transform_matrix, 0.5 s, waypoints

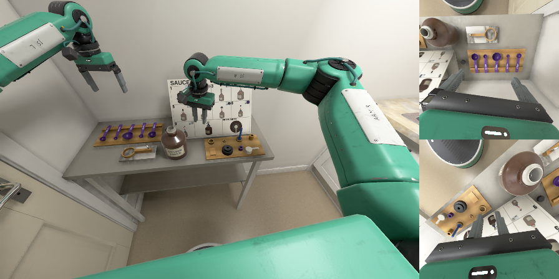R 608 -58 180, 0 1 -100, 50 86 1, 28. L 720 277 293, 0 0 -100, 26 97 0, 110. Camera 136 -14 548, 68 -12 -72, -18 -98 0
right matrix: -0.864 0.503 0.002 0.608 0.503 0.864 0.005 -0.058 0.001 0.006 -1.000 0.180; gripper: 0.028
left matrix: -0.966 0.259 -0.001 0.720 0.259 0.966 -0.003 0.277 0.000 -0.003 -1.000 0.293; gripper: 0.110

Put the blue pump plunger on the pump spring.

right matrix: -0.864 0.503 0.000 0.614 0.503 0.864 0.001 -0.244 0.000 0.001 -1.000 0.141
left matrix: -0.966 0.259 -0.001 0.720 0.259 0.966 -0.002 0.277 0.000 -0.002 -1.000 0.293
